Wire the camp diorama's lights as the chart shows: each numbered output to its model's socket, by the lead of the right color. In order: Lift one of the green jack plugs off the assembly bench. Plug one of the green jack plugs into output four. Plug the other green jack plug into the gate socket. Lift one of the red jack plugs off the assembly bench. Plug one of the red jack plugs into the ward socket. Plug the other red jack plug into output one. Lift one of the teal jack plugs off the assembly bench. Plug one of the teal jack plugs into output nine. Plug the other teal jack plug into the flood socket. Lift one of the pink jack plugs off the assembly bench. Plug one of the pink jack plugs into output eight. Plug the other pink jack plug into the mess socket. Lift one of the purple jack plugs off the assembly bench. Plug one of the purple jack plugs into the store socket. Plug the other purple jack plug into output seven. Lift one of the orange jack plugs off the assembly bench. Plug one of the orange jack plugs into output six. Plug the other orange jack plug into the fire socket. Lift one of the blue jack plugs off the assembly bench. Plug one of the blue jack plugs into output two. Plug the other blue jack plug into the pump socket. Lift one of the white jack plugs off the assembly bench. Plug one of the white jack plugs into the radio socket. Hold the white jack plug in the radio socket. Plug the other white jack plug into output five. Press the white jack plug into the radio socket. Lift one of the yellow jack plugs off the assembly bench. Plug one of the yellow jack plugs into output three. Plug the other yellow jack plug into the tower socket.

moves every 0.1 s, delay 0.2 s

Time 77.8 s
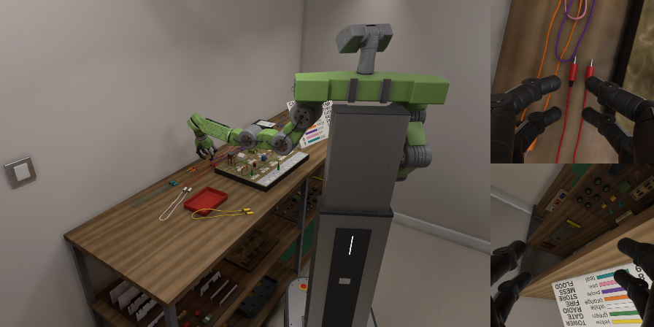C528 R653700681495582557400500491090t518447647i518553647m482553646r482447647e663682577 L451711674516592536592500460023t518520646i518481646m482481646r482519647e509658616

L508517515
L504512505500501501500
L501510499
L501509499
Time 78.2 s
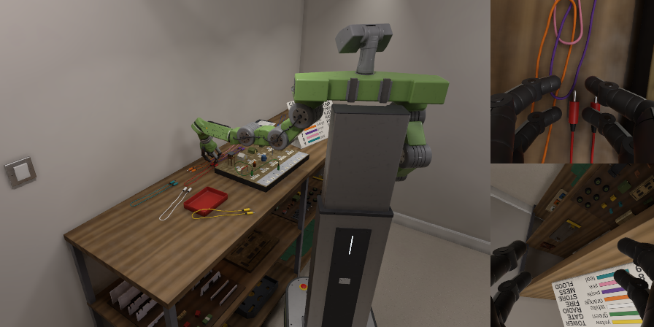C528 R653700682495582557400500491090t518447647i518553647m482553646r482447647e663682577 L456723686520592534587499451023t518520646i518481646m482481646r482519647e508657623

L501507499
Lr500502501
hold
Lm500498501r500503501
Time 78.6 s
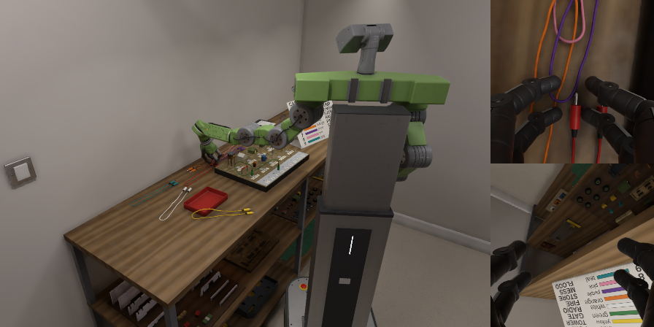C528 R653700681495582557400500491090t518447647i518553647m482553646r482447647e663682577 L456725687519592534587500451023t518520646i518481646m482482646r482517646e507658623

L502506498
hold
Lt500498500i500502500m500500501r500500501
Lt500496500i500504500m500503501r500497501
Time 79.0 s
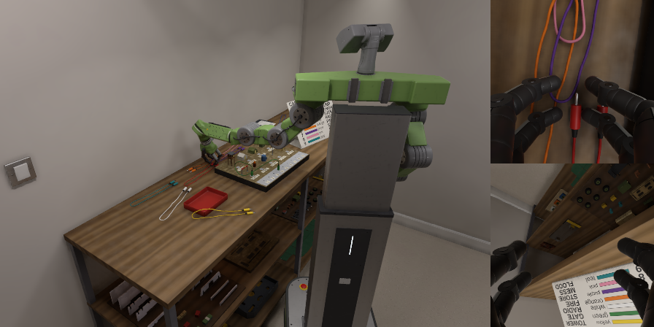C528 R653700681495582557400500491090t518447647i518553647m482553646r482447647e663682577 L455725687519592534587500451023t518519646i518481646m482482646r482518646e507658623

Lt500496500
Lt500496500i500504500m500504500
Lt500496500i500504500m500505500r500495500
Lt500496500i500504500m500505500
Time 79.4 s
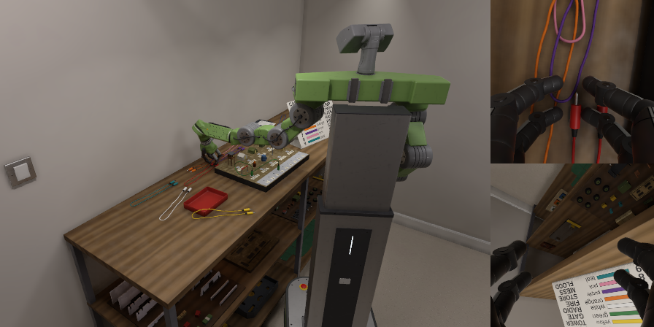C528 R653700681495582557400500491090t518447647i518553647m482553646r482447647e663682577 L455725687519592534587500451016t518516646i518484646m482483646r482517646e507658623

Lt500496500i500504500m500505500
Lt500496500i500504500m500505500r500495500
Lt500496500i500504500
Lt500496500i500504500m500505500r500495500
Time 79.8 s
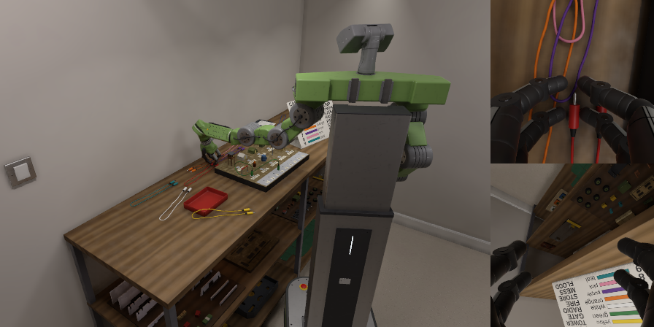C528 R653700681495582557400500491090t518447647i518553647m482553646r482447647e663682577 L456725686519592534587500451009t518512646i518487646m482486646r482516646e507658623

Lt500496500i500504500m500505500
Lt500496500i500504500m500502500r500495500
Lt500499500i500503499m500504499r500497499
Lt500497498i500506497m500507497r500493497
